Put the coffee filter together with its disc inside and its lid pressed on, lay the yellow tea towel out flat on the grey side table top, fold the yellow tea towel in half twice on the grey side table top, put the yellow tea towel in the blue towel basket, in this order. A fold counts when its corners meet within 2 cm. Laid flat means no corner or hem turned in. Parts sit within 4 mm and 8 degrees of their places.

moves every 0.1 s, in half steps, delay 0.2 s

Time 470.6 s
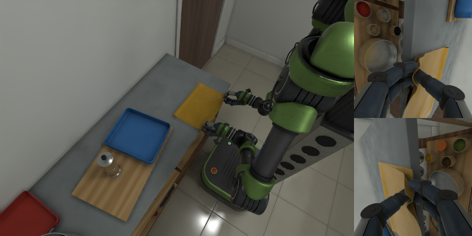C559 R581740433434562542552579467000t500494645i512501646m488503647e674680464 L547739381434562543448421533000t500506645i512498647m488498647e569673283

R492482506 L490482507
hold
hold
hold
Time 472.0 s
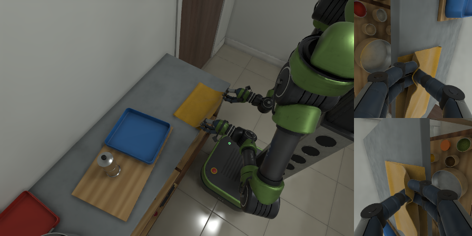C559 R580736434434562542552579467000t500494645i512501646m488503647e677679463 L545735382434562543448421533000t500506645i512498647m488498647e575672279

R472478517496500495500 L475480518498500495500
R465472524495500494500 L467472524498500495500
R460466529495500494500 L461470526498500495500
R457464530495500494500 L458466528497500493500
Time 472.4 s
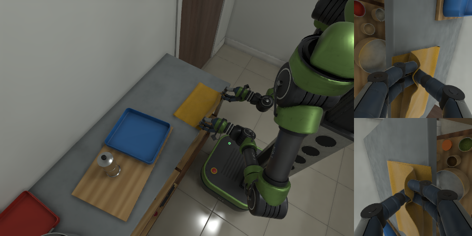C559 R577734435434563542553578466000t500494645i512501646m488503647e681679460 L543733384435563542447422534000t500506645i512498647m488498647e583672278

R457462530496500495500 L458464528495500494500
R458462530495498494500 L458460528495500494500
R460460529497498493500 L459460525495500494500
R460458529497500493500 L457458526497500493500
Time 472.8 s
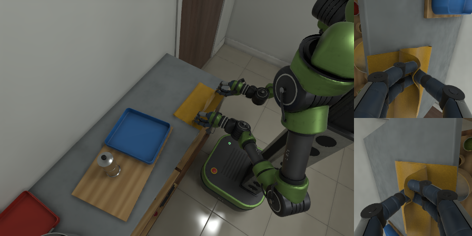C559 R570728440437567540556574464000t500494645i512501646m488503647e688679450 L536728389437566540444425535000t500506645i512498647m488498647e601674282

R460456529495500494500 L458456528497502493500
R458456530495500494500 L457458530497502493500
R458458528495500494500 L457460530497500493500
R460460529 L456462529497500493500
